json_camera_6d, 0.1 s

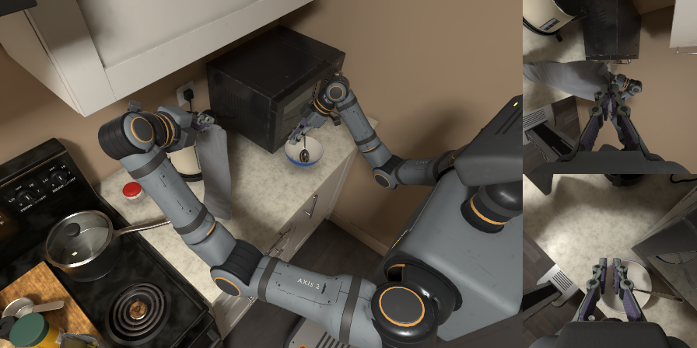R 114 -124 1055, -50 58 64, -9 -77 63, 10. L -127 -116 685, 38 -25 89, 38 -84 -39, 3. Camera 1816, 4 -63 -78
{"right": {"position": [0.114, -0.124, 1.055], "rotation": [-0.859, -0.261, -0.440, -0.086, -0.774, 0.628], "gripper": 0.010}, "left": {"position": [-0.127, -0.116, 0.685], "rotation": [-0.846, -0.485, 0.223, 0.377, -0.839, -0.392], "gripper": 0.003}}

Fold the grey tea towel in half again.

{"right": {"position": [0.114, -0.124, 1.055], "rotation": [-0.859, -0.261, -0.440, -0.086, -0.773, 0.628], "gripper": 0.010}, "left": {"position": [-0.107, -0.123, 0.718], "rotation": [-0.844, -0.487, 0.223, 0.388, -0.843, -0.372], "gripper": 0.006}}
